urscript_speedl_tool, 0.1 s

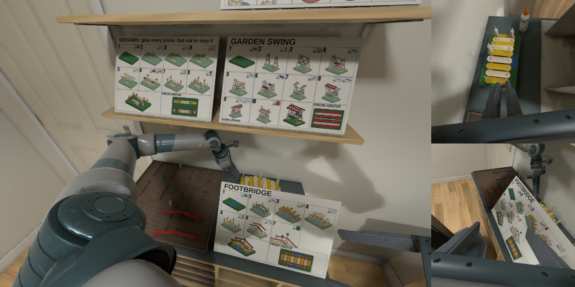R 271 398 123, -53 71 47, 66 0 75, 113. L 112 608 556, 49 87 3, 6 0 -100, 12. Base. Head 42 36. Camera 742, 0 59 81, 100 0 0

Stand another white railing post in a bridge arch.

speedl(in_tool([0.000, 0.000, 0.000, 0.00, 0.00, 0.00]), a=5) # right
rq_move(31) # right
speedl(in_tool([0.190, 0.064, 0.060, 0.00, 0.00, 0.00]), a=5) # left
rq_move(237) # left
set_base([0.000, 0.000, 0.00])
set_head([0.00, 0.00])
